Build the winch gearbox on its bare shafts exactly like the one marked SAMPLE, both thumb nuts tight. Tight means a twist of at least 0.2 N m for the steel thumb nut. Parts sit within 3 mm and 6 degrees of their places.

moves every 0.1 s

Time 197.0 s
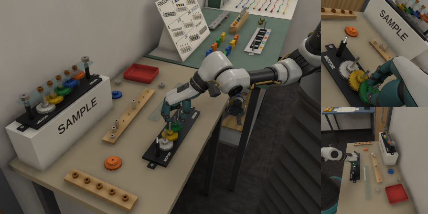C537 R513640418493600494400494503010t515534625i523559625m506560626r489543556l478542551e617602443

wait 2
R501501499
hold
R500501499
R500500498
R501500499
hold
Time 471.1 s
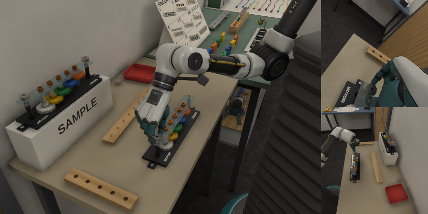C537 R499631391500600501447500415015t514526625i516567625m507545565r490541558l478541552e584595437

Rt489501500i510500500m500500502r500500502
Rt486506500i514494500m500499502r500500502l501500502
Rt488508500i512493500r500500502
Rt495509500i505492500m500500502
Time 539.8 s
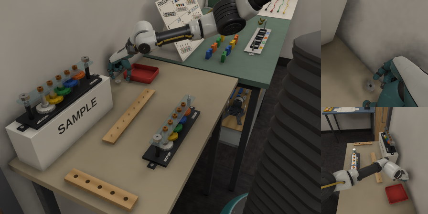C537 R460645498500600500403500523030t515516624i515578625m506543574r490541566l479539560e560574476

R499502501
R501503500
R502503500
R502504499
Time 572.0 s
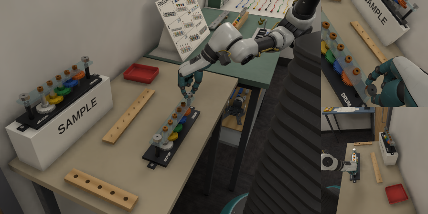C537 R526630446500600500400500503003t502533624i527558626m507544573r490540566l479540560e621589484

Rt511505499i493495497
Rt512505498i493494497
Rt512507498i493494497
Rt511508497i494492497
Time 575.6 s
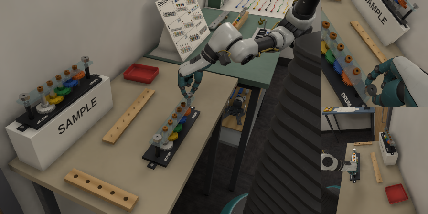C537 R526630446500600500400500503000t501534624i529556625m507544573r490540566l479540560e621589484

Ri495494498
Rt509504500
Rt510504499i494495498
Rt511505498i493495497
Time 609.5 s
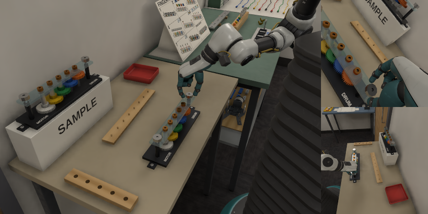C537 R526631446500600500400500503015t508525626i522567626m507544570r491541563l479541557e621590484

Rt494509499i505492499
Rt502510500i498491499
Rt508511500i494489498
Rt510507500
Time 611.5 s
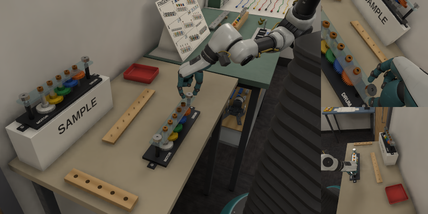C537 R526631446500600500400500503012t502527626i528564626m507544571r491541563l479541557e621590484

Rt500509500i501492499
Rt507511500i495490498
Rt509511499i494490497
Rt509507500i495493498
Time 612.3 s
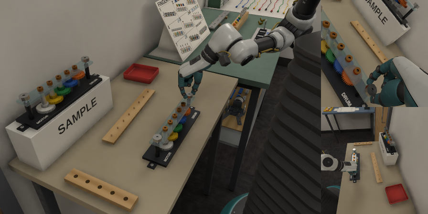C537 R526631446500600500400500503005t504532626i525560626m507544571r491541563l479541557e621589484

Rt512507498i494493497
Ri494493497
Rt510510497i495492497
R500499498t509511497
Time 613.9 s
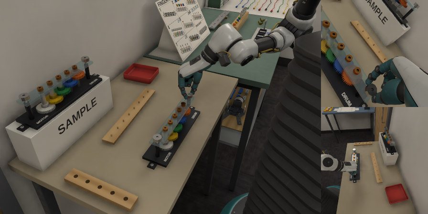C537 R526631446500600500400500503001t501535625i528557626m507544571r491541563l479541557e621590484

Rt510505500i495494498
Rt510506499i494494497
Rt511506498i494494497
Rt512507498i494494497
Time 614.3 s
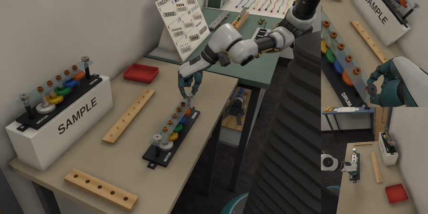C537 R526631446500600500400500503005t504532625i525560626m507544571r491541563l479541557e621590484

Rt512508498i494493497
Rt512509498i495493497
Rt511510498i496492498
Rt508509498i498492498
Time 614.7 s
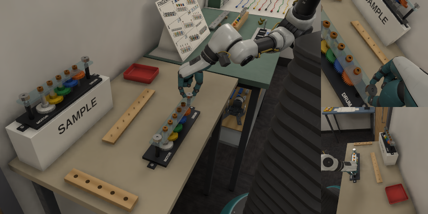C537 R526631446500600500400500503009t509529625i518562626m507544571r491541563l479541557e621590484

Rt506504499i498497499
Rt506497500i499504500
Rt506495500i499505500
hold
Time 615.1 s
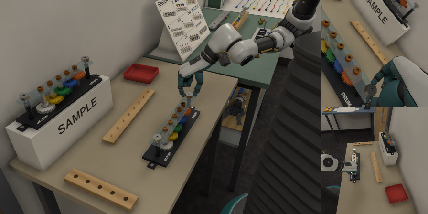C537 R526631446500600500400500503014t513526625i515566626m507544571r491541563l479541557e621590484

hold
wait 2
Rm500500501
Rt500501500m499500502r500500502l500499502
Rt500501499i500501499
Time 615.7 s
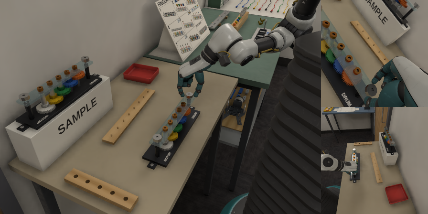C537 R526631446500600500400500503017t515524625i515568626m507544572r491541564l479540558e621590484

Rm499500502l500499502
R500499499500498500500m500500502r499500502
R501499499500495500500
hold
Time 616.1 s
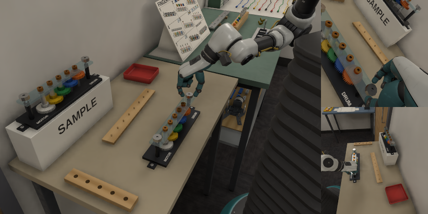C537 R527631446500600500400500499017t515525624i515569625m506544574r490541566l478539559e621589486

hold
hold
Rt500504500i500496500
hold
Ri500496500
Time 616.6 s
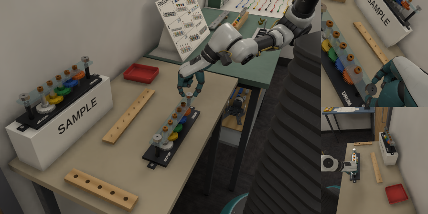C537 R527631446500600500400500499013t515527624i515567625m506544574r490541566l478539559e621588486

Rt500499500i500496500
Rt501506499i501494499
Rt502522493i503479493m500500498r500500498l501500498
Rt504536485i506467484m500500497r500500497
Rt505539481i507463480m500500497l501500497
Rt505539481i508463480m500500497r500500497
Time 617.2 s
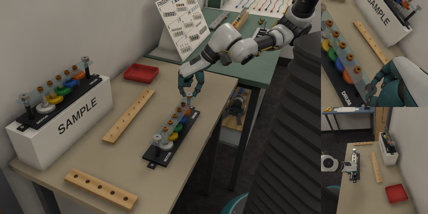C537 R527631446500600500400500499009t515530624i515563625m506544571r490541563l479539557e621588486

Rm500500497r500500497l500500498
Rm500500497l500500498
Rm500500497r500500497l500500498
hold
Rm500500497r500501497l500501498
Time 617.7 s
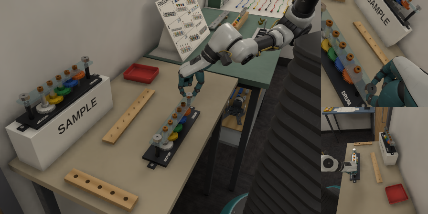C537 R527631446500600501400500499008t514530624i515563625m507544567r490540560l479540554e621588486

R499499497500501500500
R499499497500503500500
R499499497500505500500m500500497r500501498l500501498
R499499497500505500500
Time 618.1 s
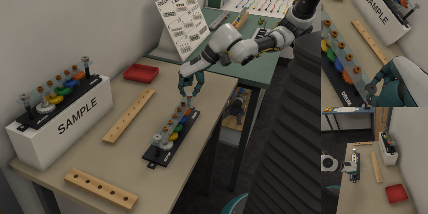C537 R527631446500600501400500502008t513530623i515563625m507544565r490541558l478541552e621589484

R498499497500505500500
R498499497500506500500
R499499497500506500500m500501500r500501499
R499499497500506500500
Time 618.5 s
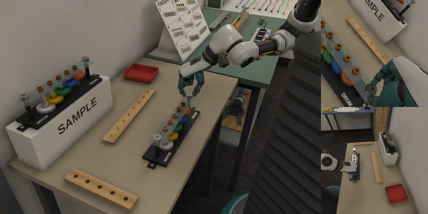C537 R527631446500600501400500509008t512530623i515563625m507544563r490542556l478541551e622591480

R499499497500506500500
R499499498500505500500t511538482
R499499498500505500500
R499499498500506500500
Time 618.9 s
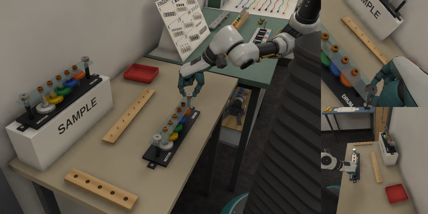C537 R527631446500600500402500518009t513530624i515563625m507545563r490543556l478541551e622593476

R499500498500506500500t509537483i507466483
R499500498500506500500
R499499498500506500500t510539481i507464481
R499499498500506500500
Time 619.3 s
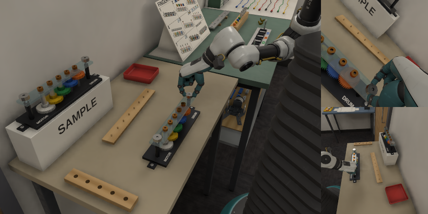C537 R527631445500600500403500526009t512530623i516563625m507545563r490543556l478541551e623595473

R499499499500506500500t511538481i507464481
R499499499501505500500
R499499498501505500500
R499499498500506500500t513539481
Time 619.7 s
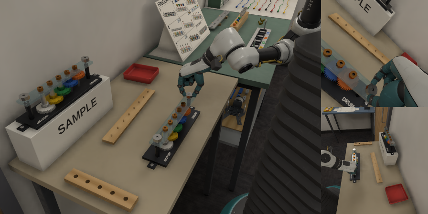C537 R527631445500600501406500533008t511530623i516563625m507545563r490543556l478541551e623596469

R499499499500506500500
R499499499500506500500
R499499499500506500500
R499499499500506500500
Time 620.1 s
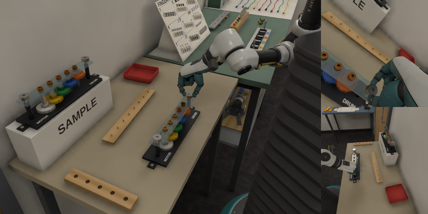C537 R526631446500600500409500541008t510530623i516562625m507545563r490543556l478541551e622597466

R499499499500505500500t515539480
R499499499501504500500
R499499499501503500500
hold
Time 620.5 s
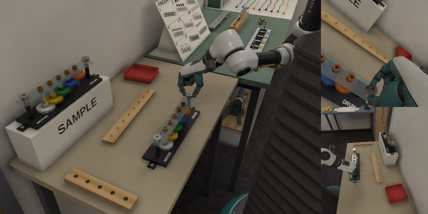C537 R526631446500600501411499545008t511530623i516562625m507545563r490543556l478541551e622597464

R499499498500502500500
R499499498500503500500t516539480i507466482
hold
hold
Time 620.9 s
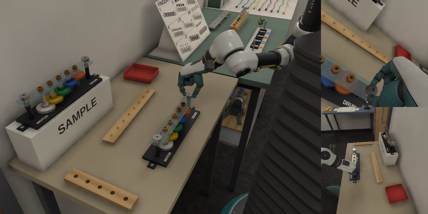C537 R526631446500600501412500548009t513530624i515562625m507545563r490543556l478541551e622598463

hold
R499499499500503500500
R499499499500505500500
R499498499500506500500
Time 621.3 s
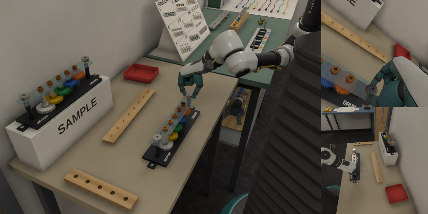C537 R526631446500600500414500550009t515530624i515562625m507545563r490543556l478541551e621598462

R499498498500506500500
R499499498500506500500
R499499498500507500500
R499499499500507500500
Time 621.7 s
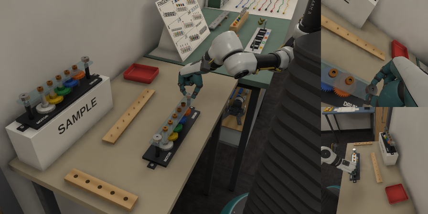C537 R526631446500600500418500557009t514530624i515562625m507545563r490543556l478541551e621599459

R499499499500506500500
hold
hold
R499499498501503500500
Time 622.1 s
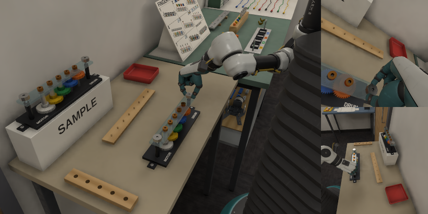C537 R526631446500600500421500561009t514530624i515562625m507545563r490543556l478541551e620599458

R499499498501505500500
R499499498500506500500
R499499499500506500500
R499499499500506500500
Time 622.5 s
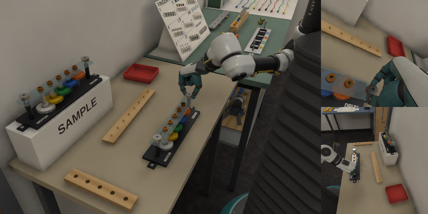C537 R526631446500600501425500566009t514530624i515562625m507545563r490543556l478541551e619599456

R499499499500506500500
R499499499500506500500
R500499499500505500500
hold
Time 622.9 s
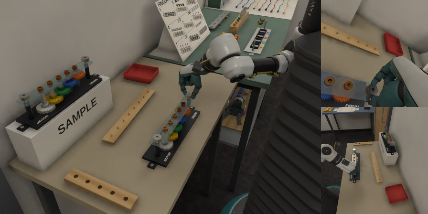C537 R526631446500600500429500571009t513530624i515562625m507545563r490543556l478541551e618600454

Rt514540479i507467483
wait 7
Rt509524492i503480493
Rt501502500i500498500
Rt500498500i500502500
Rt501496500i500504500
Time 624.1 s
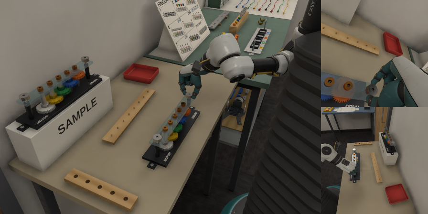C537 R526631446500600500430500571012t512527624i516564625m507545563r490543556l478541551e618600454

Rt502490500i500509500m500499502r500499502l500499501
Rt503477499i500523500m500499506r500499504l500499503
Rt501469499i499532500
Rt501471499i500529499m500500506r500499506l501499505
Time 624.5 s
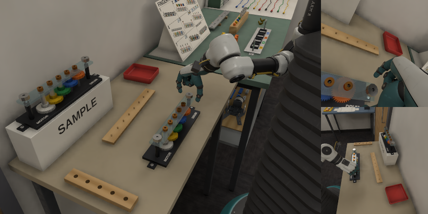C537 R526631446500600500430500572051t515502624i515592626m507544568r490541559l478540554e618600454

Rt500481499i500518498m499500506
Ri500509498r500500504l500500503
Rt500496499r500500502l500500502
Rm500500502r500500502l500500502
Rt500499500r500499502l501499502
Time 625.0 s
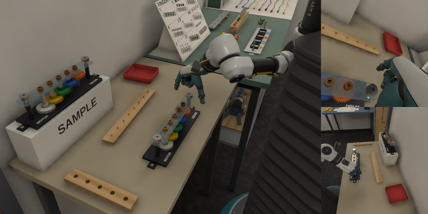C537 R526631446500600500430500572072t515488623i515606624m506544574r490541565l478540558e618600454

hold
hold
hold
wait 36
R500497499
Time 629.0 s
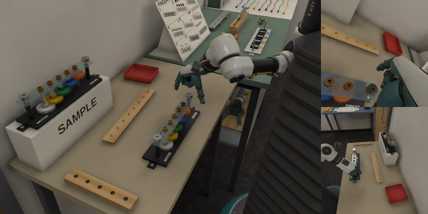C537 R526631446500600500430500572072t515488623i515606623m506544575r490540566l479539559e618600454

R500493499
R500486499
R499480499
R498474500500499500500
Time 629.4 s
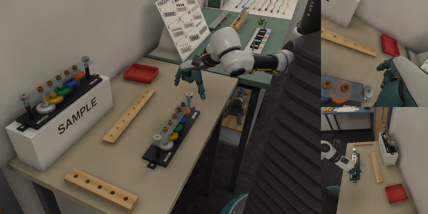C537 R526625446500600500430500572072t515488623i515606624m506544575r490540566l479539559e617600454

R495469500500494500500
R491467500500490500500
R487466500500486500500
R484467500500485499500
